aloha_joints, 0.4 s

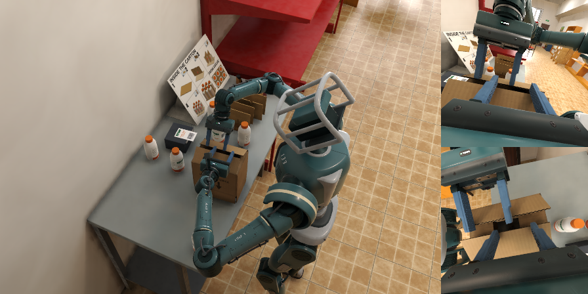R joints 79 35 -66 107 98 -82 -22, 424 -31 1136, -2 50 -86, 100 5 0, 66. L joints 73 55 -85 122 -38 22 -67, 380 -1 1147, 5 -98 -20, -100 -5 0, 66. Torso joints 483. Base. Camera -14 929 2432, 25 -58 -78, -92 -39 -1
[1.279, 0.957, -1.484, 2.131, -0.659, 0.385, -1.176, 0.60, 1.385, 0.616, -1.151, 1.865, 1.715, -1.423, -0.390, 0.60, 0.483, 0.000, 0.000, 0.000]

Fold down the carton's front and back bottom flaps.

[1.220, 0.932, -1.466, 2.112, -0.657, 0.364, -1.223, 0.60, 1.335, 0.634, -1.142, 1.870, 1.712, -1.371, -0.420, 0.60, 0.482, 0.000, 0.000, 0.000]
